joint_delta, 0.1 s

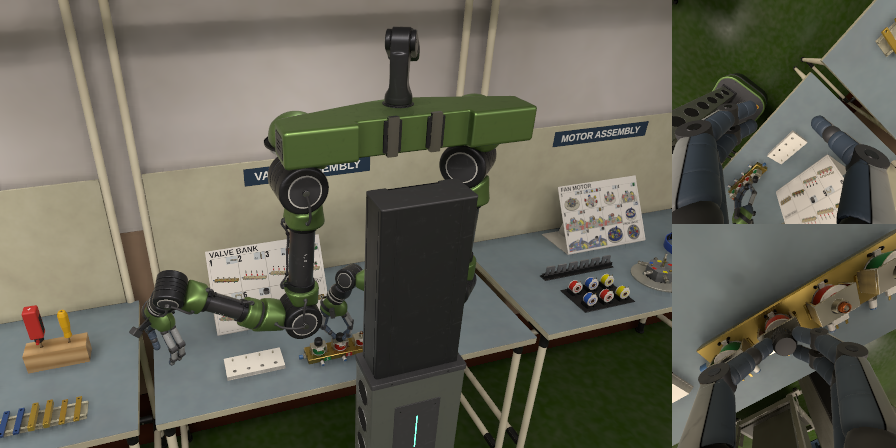R joints -45 -6 89 14 -55 153, 326 45 895, -8 -15 -99, -39 -91 16, 19, tips 0 -19 145, 12 17 146, -12 16 146. L joints 93 -4 127 33 -97 134, 123 582 1137, 0 0 -100, 82 57 0, 60, tips 0 39 145, 12 -38 146, -12 -38 147. Torso joints 843. Base. Camera -1059 483 2111, 84 -26 -48, -30 -95 0

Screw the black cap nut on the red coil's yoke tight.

R487493507417529662485t500513495i500491497m500492497 L501500500500500500501i500501500m500500500 B500500500
